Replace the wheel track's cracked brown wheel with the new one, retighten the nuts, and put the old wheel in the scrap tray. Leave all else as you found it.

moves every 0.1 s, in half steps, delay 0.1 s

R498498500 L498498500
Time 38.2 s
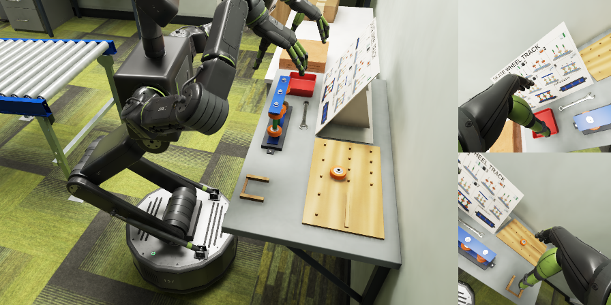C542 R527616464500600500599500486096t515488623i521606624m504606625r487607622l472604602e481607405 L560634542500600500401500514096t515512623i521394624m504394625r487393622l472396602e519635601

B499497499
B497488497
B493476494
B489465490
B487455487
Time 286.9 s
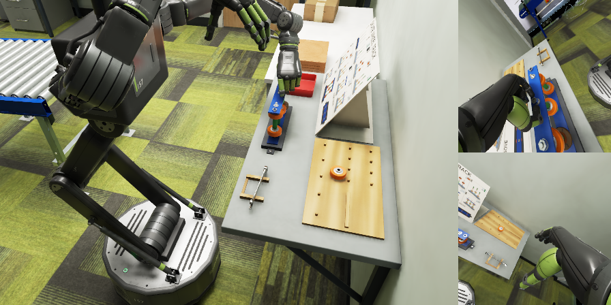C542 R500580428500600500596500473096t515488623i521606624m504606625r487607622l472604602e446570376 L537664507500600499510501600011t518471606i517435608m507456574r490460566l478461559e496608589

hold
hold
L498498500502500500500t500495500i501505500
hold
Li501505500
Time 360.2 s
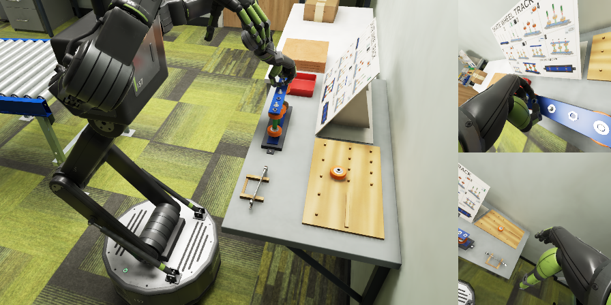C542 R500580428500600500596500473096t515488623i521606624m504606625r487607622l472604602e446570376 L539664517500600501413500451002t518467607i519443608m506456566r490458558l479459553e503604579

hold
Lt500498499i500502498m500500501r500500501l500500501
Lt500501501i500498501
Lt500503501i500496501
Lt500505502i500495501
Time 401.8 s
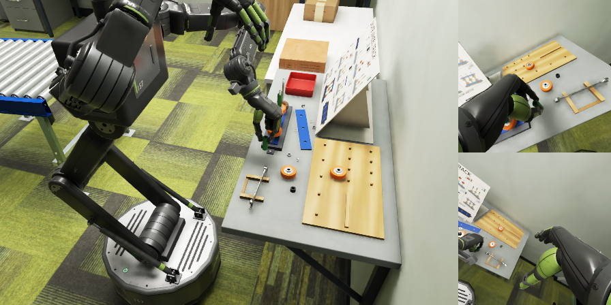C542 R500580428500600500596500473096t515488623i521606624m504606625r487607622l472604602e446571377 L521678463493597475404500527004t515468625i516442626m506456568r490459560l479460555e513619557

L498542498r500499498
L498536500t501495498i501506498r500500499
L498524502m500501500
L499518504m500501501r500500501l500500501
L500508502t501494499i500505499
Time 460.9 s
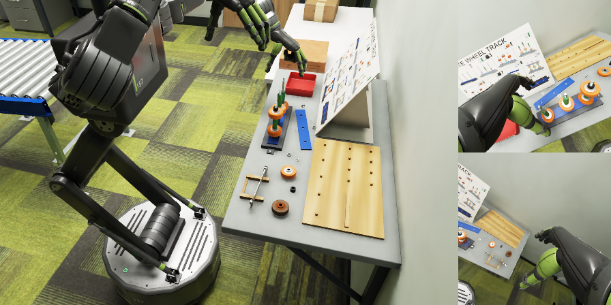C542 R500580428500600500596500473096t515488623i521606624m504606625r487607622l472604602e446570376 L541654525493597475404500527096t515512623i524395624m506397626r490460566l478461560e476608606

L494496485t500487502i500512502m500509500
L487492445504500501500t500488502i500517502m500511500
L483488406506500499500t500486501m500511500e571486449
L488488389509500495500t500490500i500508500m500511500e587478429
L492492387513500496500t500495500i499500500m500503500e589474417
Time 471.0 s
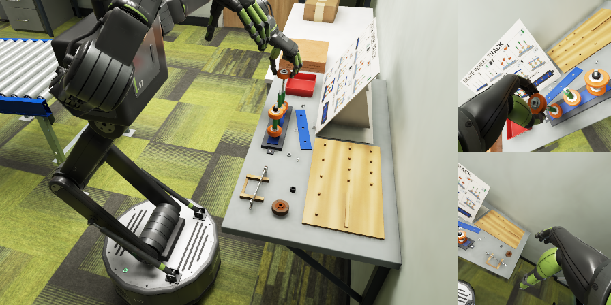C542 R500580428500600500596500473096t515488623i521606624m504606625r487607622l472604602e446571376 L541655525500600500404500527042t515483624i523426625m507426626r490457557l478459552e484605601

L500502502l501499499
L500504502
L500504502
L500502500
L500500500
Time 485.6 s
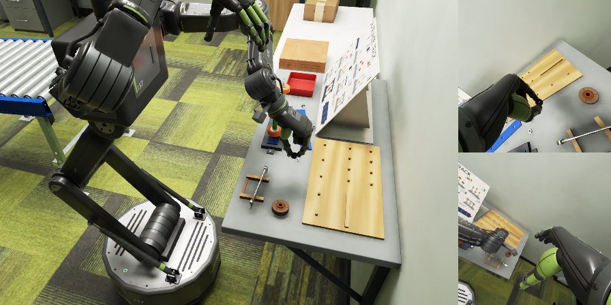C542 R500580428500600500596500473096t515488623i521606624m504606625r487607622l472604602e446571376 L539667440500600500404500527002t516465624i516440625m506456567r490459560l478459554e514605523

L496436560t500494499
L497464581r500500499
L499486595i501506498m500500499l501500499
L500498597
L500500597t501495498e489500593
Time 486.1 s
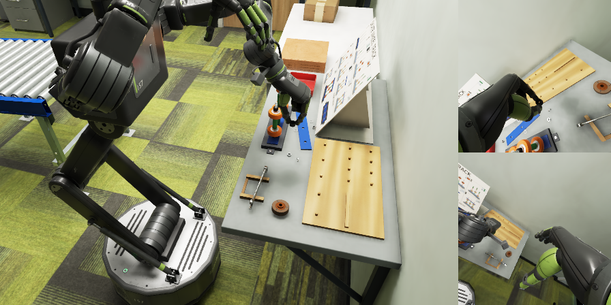C542 R500580428500600500596500473096t515488623i521606624m504606625r487607622l472604602e446570376 L539653458500600500404500527001t515465624i516441626m506456567r490459560l478459554e514597542

L499500595t500495499i500504499e481494590
L497498595t500496499m500500501l500500501
L496498597r500500501
L498496597l500501501
L503496596
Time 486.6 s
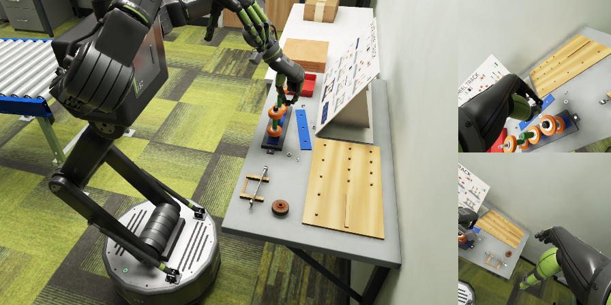C542 R500580428500600500596500473096t515488623i521606624m504606625r487607622l472604602e446571376 L539653484500600500404500527002t515465624i516440626m506456567r490459560l478459554e508598567

L503496596
L501496593e446506580
L499496593
L501496591
L502500577
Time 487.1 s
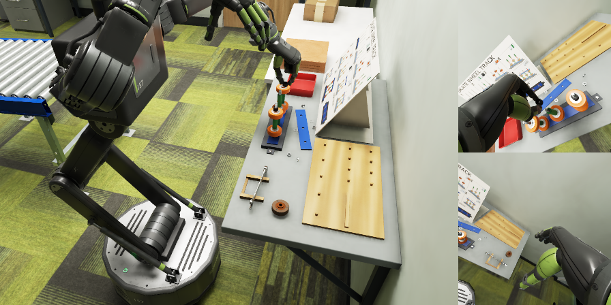C542 R500580428500600500596500473096t515488623i521606624m504606625r487607622l472604602e446570376 L540653510500600500404500527002t515465624i516440626m506456567r490459560l478460555e494601591

L503504557
L503510541
L503512529
L501508516
hold
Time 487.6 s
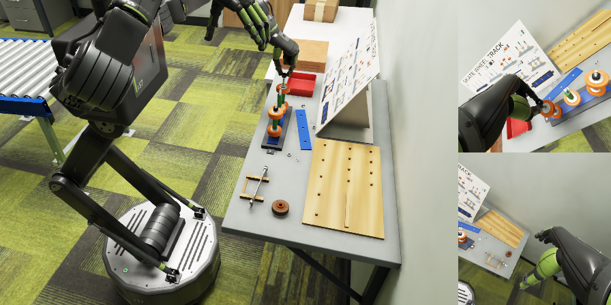C542 R500580428500600500596500473096t515488623i521606624m504606625r487607622l472604602e446571376 L541655525500600500404500527002t515465624i516440626m506456567r490459560l478460555e484605601

hold
hold
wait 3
L497498495
hold
hold
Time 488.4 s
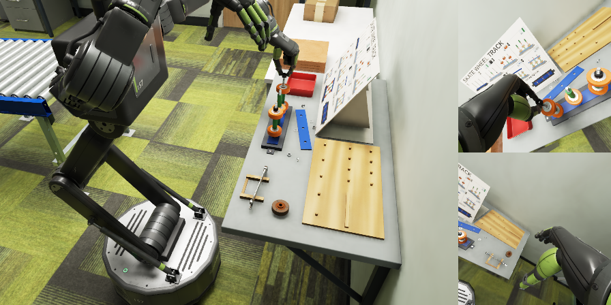C542 R500580428500600500596500473096t515488623i521606624m504606625r487607622l472604602e446571376 L541655525500600500404500527002t515465624i516440626m506456567r490459560l478460555e483605601

hold
hold
L497500504
L497504506
L497506504
L498504500
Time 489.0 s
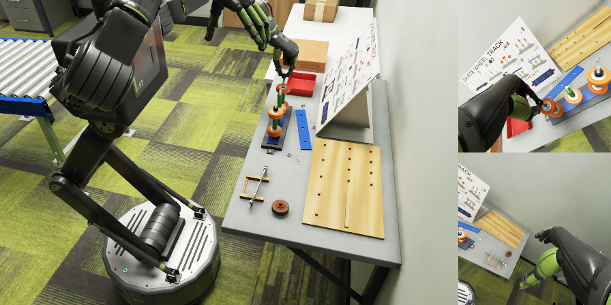C542 R500580428500600500596500473096t515488623i521606624m504606625r487607622l472604602e446571376 L541656526500600500404500527002t515465624i516440626m506456567r490459560l478460555e483605602

hold
L500500498
L498498500
hold
L496498501
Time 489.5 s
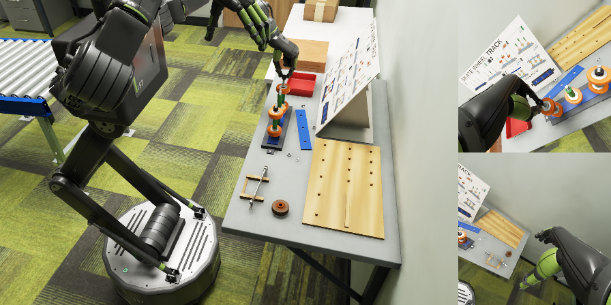C542 R500580428500600500596500473096t515488623i521606624m504606625r487607622l472604602e446571376 L541657526500600500404500527002t515465624i516440626m506456567r490459560l478460555e483606602

L494498499
L494498497
L497498495
L499500496
L500500498
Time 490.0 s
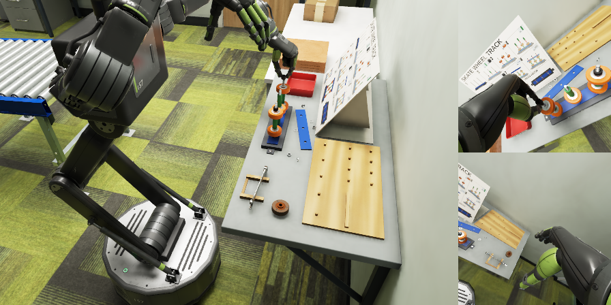C542 R500580428500600500596500473096t515488623i521606624m504606625r487607622l472604602e446571376 L541657526500600500404500527002t515465624i516440626m506456567r490459560l478460555e483606602

L500500500
hold
L498502500
hold
L498498500t501495499m500500501
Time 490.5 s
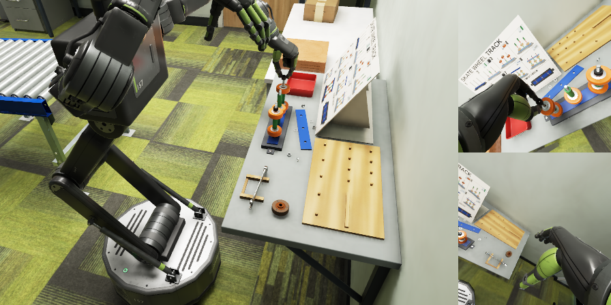C542 R500580428500600500596500473096t515488623i521606624m504606625r487607622l472604602e446571376 L541658526500600500404500527000t515464624i516442626m506456567r490459560l478460555e483606602

Lt500498499i501503499
Lt500499500
hold
Li500501500
hold
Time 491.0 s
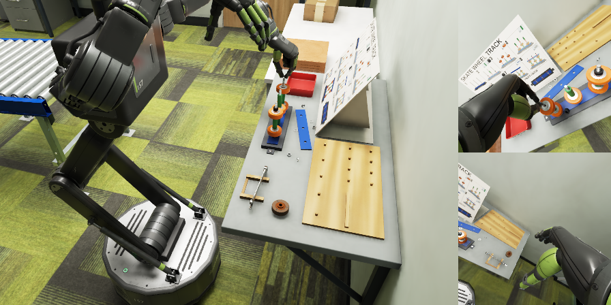C542 R500580428500600500596500473096t515488623i521606624m504606625r487607622l472604602e446571376 L541658526500600500404500527000t516461623i517446624m506456568r490459560l478460555e483606602

hold
Lt500499500i500501500
Lt500498501i500501501m500500506r500501506l501501505
hold
Lt499497501i500503501
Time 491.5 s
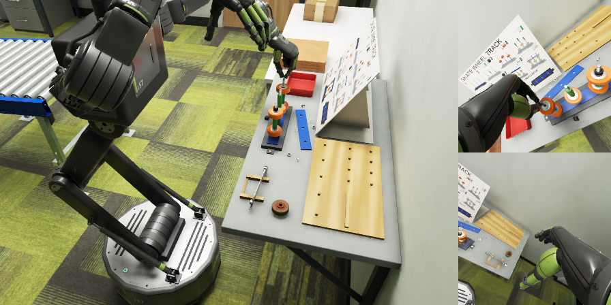C542 R500580428500600500596500473096t515488623i521606624m504606625r487607622l472604602e446571376 L541658526500600500404500527000t516460624i517446625m506456571r490460563l479461557e483606602

Lt500497499i500503499m500500501r500500501l500500501
L494490497500514500500t500498499i500502499
L487476494502542498500t500505500i499495500
L479472491505564495500t500513500i499487500
L472484487508572489500t500516500i499485500
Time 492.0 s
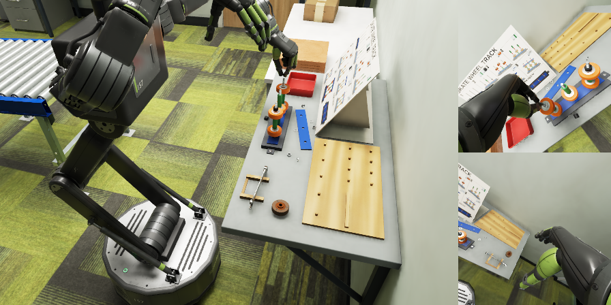C542 R500580428500600500596500473096t515488623i521606624m504606625r487607622l472604602e446571376 L540655525501600502411500546000t515462625i516445625m506456574r490460566l479461560e481606603

L468496487510572487500
L466504486512572486500
L466506486510572486500t500502500
L465508488510572486500
L467516491508568479500
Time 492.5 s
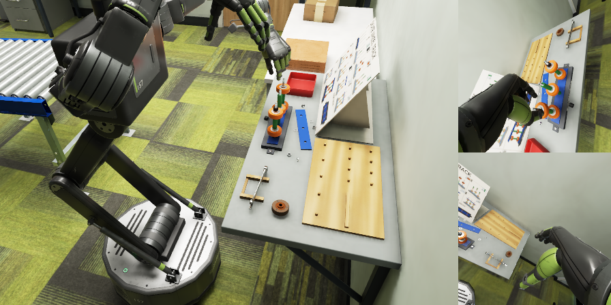C542 R500580428500600500596500473096t515488623i521606624m504606625r487607622l472604602e446571376 L532655522516599506459501591017t515476624i515431625m506456574r490460566l479461560e477607606

L465530492503568472500
L464544494501566468500
L468552495500566465500
L475556494497556467500
L485560493498538475500
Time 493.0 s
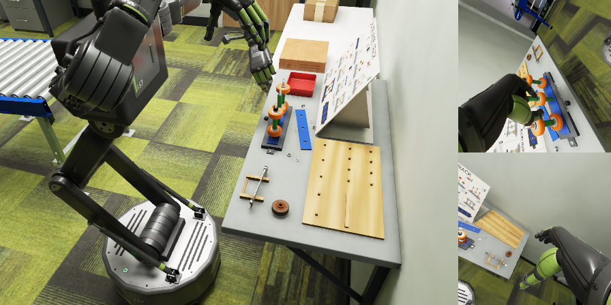C542 R500580428500600500596500473096t515488623i521606624m504606625r487607622l472604602e446571376 L524665519542590490520501598017t515476625i515431625m506456574r490460566l479461560e472611609

L493562493499522484500
L499566494498510488500e515506494
L505566495498502489500
L507564497497500491500
L503552496497500493500
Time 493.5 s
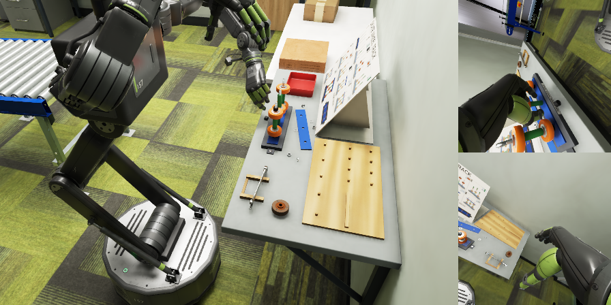C542 R500580428500600500596500473096t515488623i521606624m504606625r487607622l472604602e446570376 L525683518552583482534499594017t515476625i515431625m506456574r490460566l479461560e473613608

L500526498
hold
hold
L498496500
hold
hold
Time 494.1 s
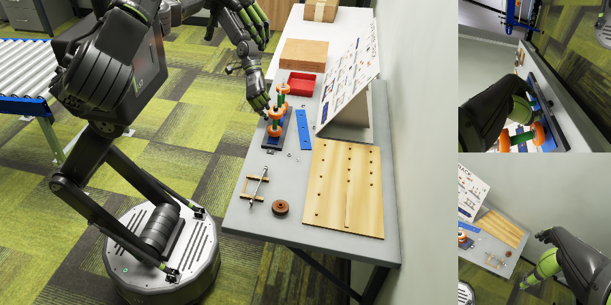C542 R500580428500600500596500473096t515488623i521606624m504606625r487607622l472604602e446570376 L525688518554582481533500594017t515476625i515431625m506456574r490460566l479461560e475615607

hold
L500510502500504500500t500496499i500503499
L501522504500508500500t501489498i501509498m500500498r500500498l500499499
L501528504500508500500t500495499i500504499m499500500r500499500l500499500
L501526504t501489498i501510498m500500498r500499498l500500498
L502522502t499505501i499496501m500500502r500500501l500500501
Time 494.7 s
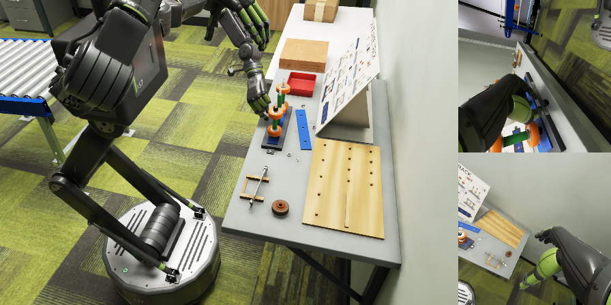C542 R500580428500600500596500473096t515488623i521606624m504606625r487607622l472604602e446571376 L526693518553582479537500593007t516469623i516437624m506456573r490460565l479460559e476617606

L500516500
L498510498m500500502
hold
L498498500500502500500
L500498500t500502501
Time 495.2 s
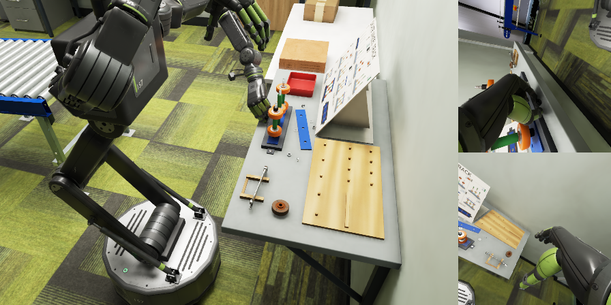C542 R500580428500600500596500473096t515488623i521606624m504606625r487607622l472604602e446570376 L526697519553582479538500593012t515472624i515434625m506456575r490460566l478461560e478618605

Lt500502501
hold
hold
Lt500496500i500503500
hold
Lt500495500i500503500
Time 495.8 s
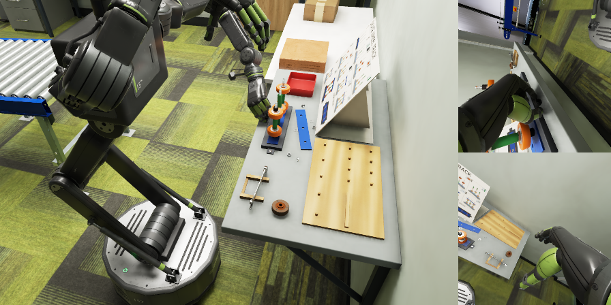C542 R500580428500600500596500473096t515488623i521606624m504606625r487607622l472604602e446571376 L526697519553582478538500592010t516471625i515435625m506456575r490460566l478461560e477618605

Lt499495500i500503501
Lt499494500i500503501
Lt499494499i500505500
Lt500492499i501507499
Lt500497499i500503499
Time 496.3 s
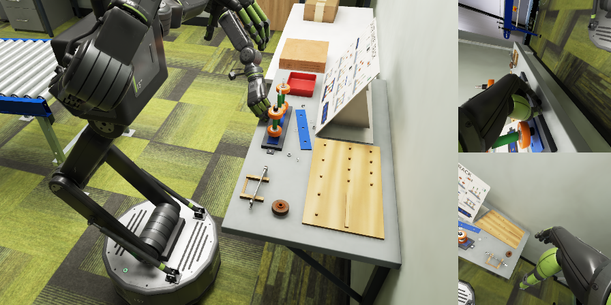C542 R500580429500600500596500473096t515488623i521606624m504606625r487607622l472604602e446571376 L526697519553582478538500592004t515467625i515439626m506456574r490460566l478461560e477618605

Lt500493498i501507498m500500499r500500499l501500499
Lt500491497i501508497m500500497r500500497l501500497
hold
Li501507498m500500497r500500497
Lm500500497r500500497l500500498
